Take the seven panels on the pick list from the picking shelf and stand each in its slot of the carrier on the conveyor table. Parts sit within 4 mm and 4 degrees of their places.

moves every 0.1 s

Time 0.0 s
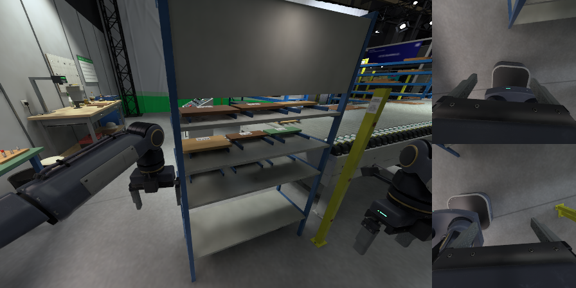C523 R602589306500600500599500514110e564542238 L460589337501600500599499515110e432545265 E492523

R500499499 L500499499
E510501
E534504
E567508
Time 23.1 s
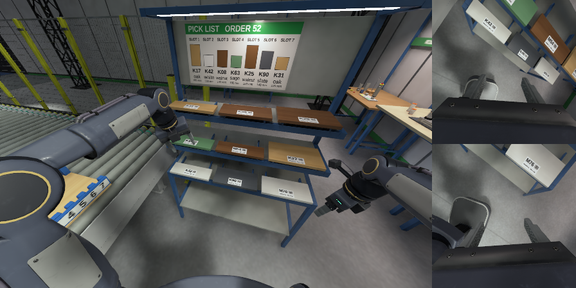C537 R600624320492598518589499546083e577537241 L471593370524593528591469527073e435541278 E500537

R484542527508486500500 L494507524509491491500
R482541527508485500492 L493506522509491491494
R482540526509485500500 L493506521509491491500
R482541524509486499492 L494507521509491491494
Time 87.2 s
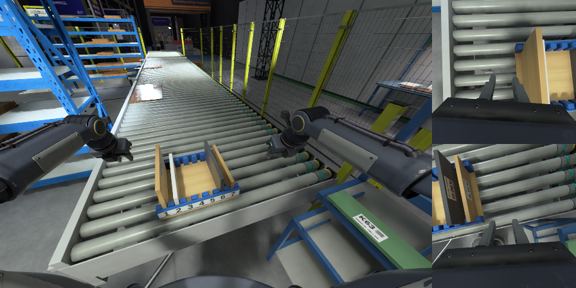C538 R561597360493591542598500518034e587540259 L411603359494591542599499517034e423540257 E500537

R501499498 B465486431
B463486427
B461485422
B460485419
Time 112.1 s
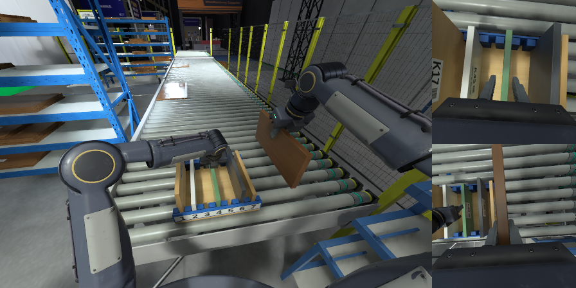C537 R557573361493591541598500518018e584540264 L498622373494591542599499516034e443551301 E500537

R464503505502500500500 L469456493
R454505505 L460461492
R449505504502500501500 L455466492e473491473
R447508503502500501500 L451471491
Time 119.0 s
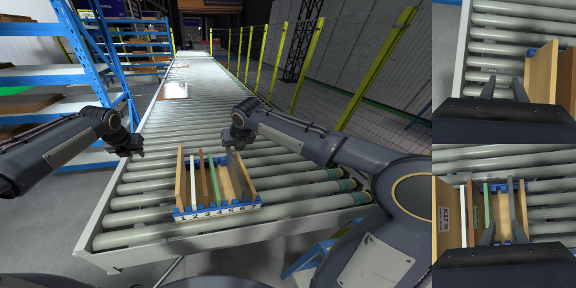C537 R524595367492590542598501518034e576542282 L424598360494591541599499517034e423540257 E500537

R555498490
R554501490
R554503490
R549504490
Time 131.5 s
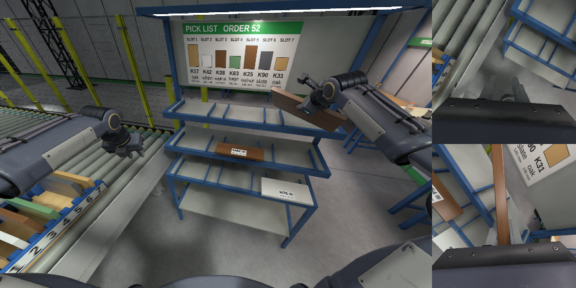C538 R592559397510557582558430541018e595548274 L424598360495591541599498517034e423540257 E500537

R478496480491509511500
R479497479491509511500
R478499476491510512500e496499504
R478500474491510512500e496499502
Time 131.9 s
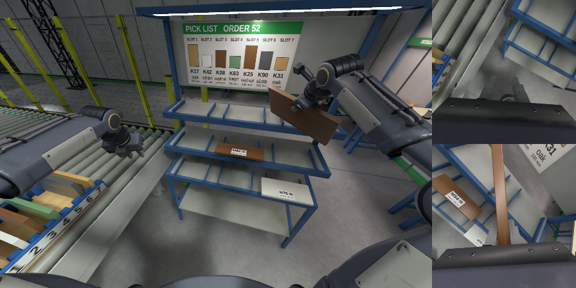C538 R583558389510570570576448540018e592547276 L424598360495591541599498517034e423540257 E500537

R478501473490509512500e495497501
R477501472490509512500
R478502472491509512500
R478503470491510512500
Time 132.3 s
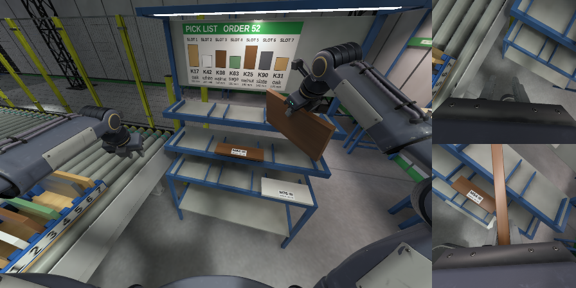C537 R574559377506582557589470534018e590545275 L424598360495591541599498517034e423540257 E500537

R478503469491510512500
R478503469491509513500
R481502473492508512500
R484502477493507510500
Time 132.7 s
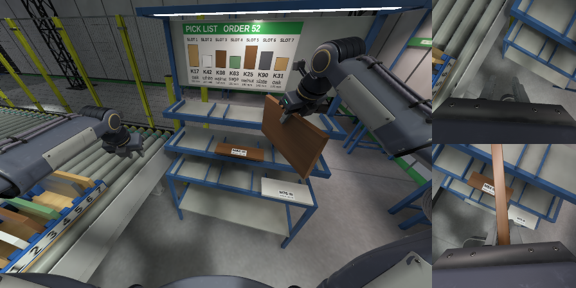C537 R565561366497589546597491523018e589544271 L424598360495591541599498517034e423540257 E500537

R487501483496505507500
R491500489497503504500
R496499494
hold
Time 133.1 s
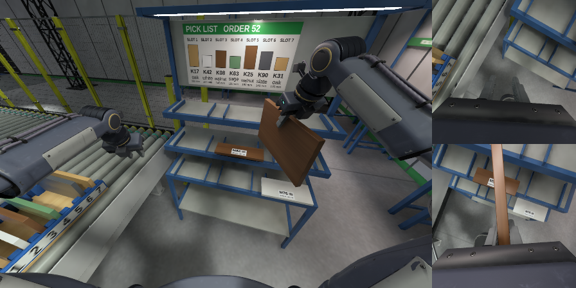C537 R561562361493591541598499518018e588543269 L424598360495591541599498517034e423540257 E500537

hold
R500497498500500501500
hold
hold
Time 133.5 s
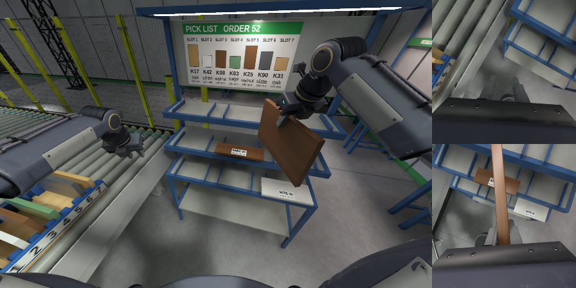C537 R561562361492591541598500518018e588543269 L424598360495591541599498517034e423540257 E500537

hold
hold
R501498498
hold
R501498498
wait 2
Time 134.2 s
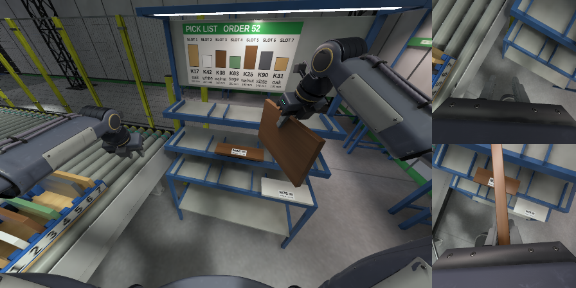C537 R561562361492591541598500518018e588543269 L424598360495591541599498517034e423540257 E500537

B501500502
B504502508
B508504516
B512506525
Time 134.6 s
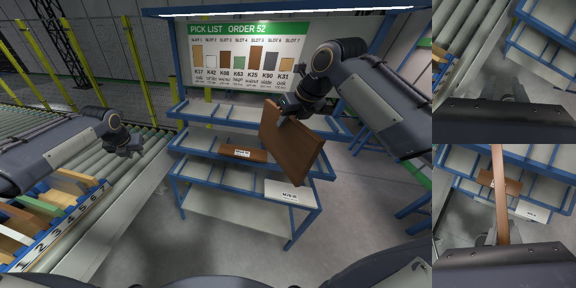C537 R561562361492591541598500518018e589543268 L424598360494591541599498517034e423540258 E500537

B516508534
B520511542
B523513551
B526514558
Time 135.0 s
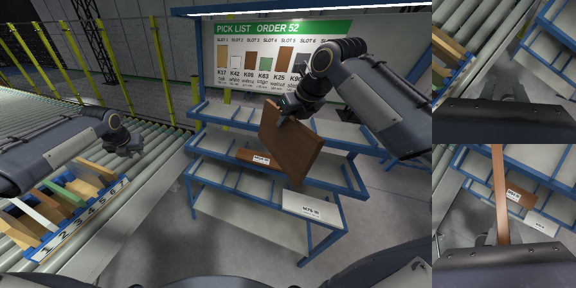C537 R561562361492591541598500518018e590543266 L424598360495591541599498517034e424540258 E500537

B529516563
B532517568
B534519574
B536520578
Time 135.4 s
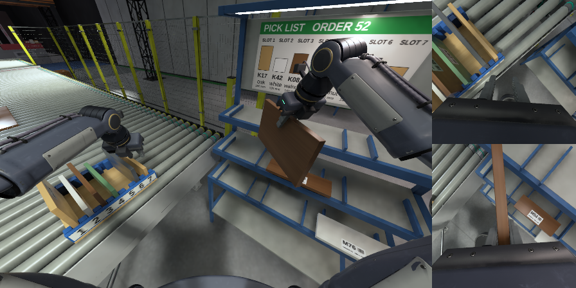C538 R561562361492591541598500518018e590543265 L424598360495591541599498517034e424540258 E500537

B537521580
B537521581
B537522582
B538522583
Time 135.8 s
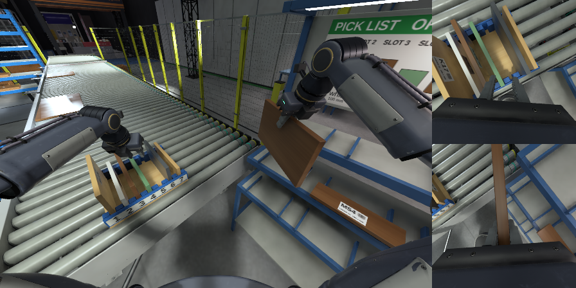C537 R561562361492591541598500518018e590543264 L424598360495591541599498517034e424540258 E500537

B538521583
B537521580
B536520578
B533519573
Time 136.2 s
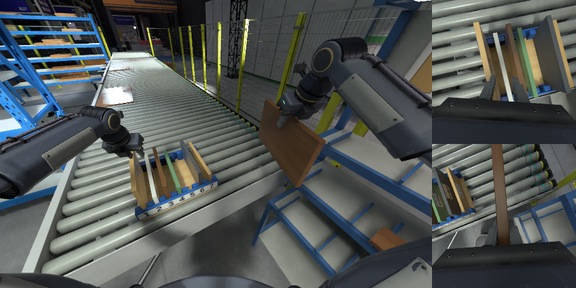C538 R561562361492591541598500518018e590543264 L424598360495591541599498517034e424540257 E500537

B532518570
B530516564
B527514558
B522512549
